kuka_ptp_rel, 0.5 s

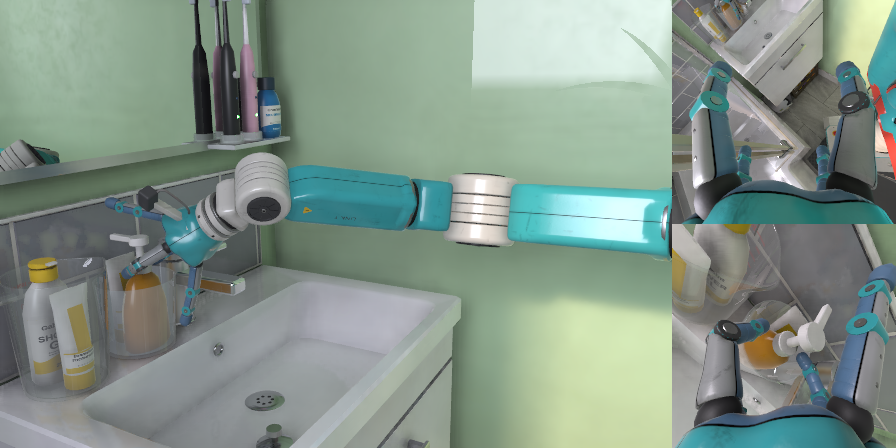R joints 68 67 -44 54 -136 51 -49, 706 -645 123, 72 -46 -52, -54 -84 0, 47, tips 0 -30 123, 94 0 111, 0 30 123, -94 0 110. L joints 81 52 -23 133 -82 74 -41, 326 42 262, 19 -78 -59, -84 -44 31, 126, tips 0 73 123, 73 0 123, 0 -73 123, -73 0 123. Torso joints 310. Camera 667 194 369, -26 -94 -24, -96 27 -2

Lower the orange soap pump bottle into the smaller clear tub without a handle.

R: PTP_REL {A1 0.64, A2 8.66, A3 1.97, A4 13.04, A5 4.72, A6 11.17, A7 1.09}
R: GRIP(47.2)
R: SET_index({index_x -0.2, index_y 0.0, index_z 0.2})
R: SET_ring({ring_x -0.8, ring_y 0.0, ring_z -0.9})
L: PTP_REL {A1 0.08, A2 0.00, A3 0.02, A4 -0.05, A5 0.05, A6 0.03, A7 0.02}
